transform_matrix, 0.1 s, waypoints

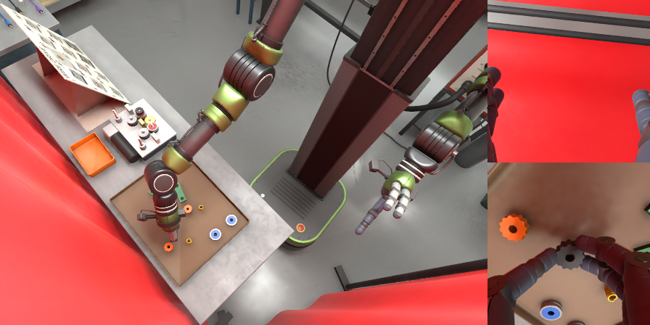R 644 -187 900, 0 0 -100, -62 -79 0, 17, tips 0 -18 144, 12 15 146, -12 18 146. L 360 216 1215, 100 0 7, 7 0 -100, 126, tips 0 75 145, 12 -74 147, -12 -74 147. Base. Camera 715 82 1857, -36 -24 -90, -67 74 7
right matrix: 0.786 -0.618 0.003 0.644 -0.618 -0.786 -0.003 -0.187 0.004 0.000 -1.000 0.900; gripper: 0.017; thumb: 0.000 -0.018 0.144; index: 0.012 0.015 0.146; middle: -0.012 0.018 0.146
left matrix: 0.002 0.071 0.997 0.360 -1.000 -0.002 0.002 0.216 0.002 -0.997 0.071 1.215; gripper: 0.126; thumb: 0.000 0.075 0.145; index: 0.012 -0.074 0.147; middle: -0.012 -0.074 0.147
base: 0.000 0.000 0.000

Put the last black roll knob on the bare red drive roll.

right matrix: 0.973 -0.228 0.028 0.615 -0.228 -0.974 -0.008 -0.236 0.029 0.002 -1.000 0.915; gripper: 0.004; thumb: 0.000 -0.004 0.139; index: 0.012 0.003 0.142; middle: -0.012 0.006 0.142
left matrix: 0.000 0.064 0.998 0.360 -1.000 0.000 0.000 0.216 0.000 -0.998 0.064 1.215
